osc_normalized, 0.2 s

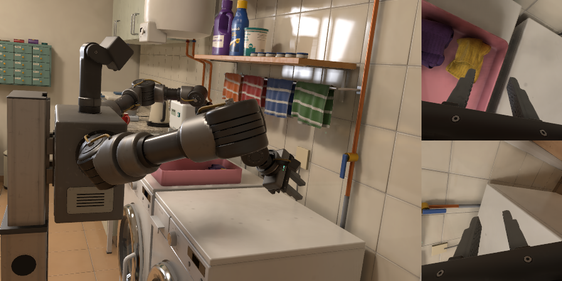R 591 -305 1055, 81 10 -58, -45 -53 -72, 34. L 668 426 986, 46 -9 -88, 17 -97 18, 49. Base. Camera -50 -1242 1375, 36 92 -18, 93 -35 8

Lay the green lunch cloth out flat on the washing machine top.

[0.033, 0.072, 0.024, 0.049, -0.065, -0.001, 0.38, -0.038, -0.114, 0.072, -0.101, -0.115, 0.126, 0.13, 0.000, 0.000, 0.000]
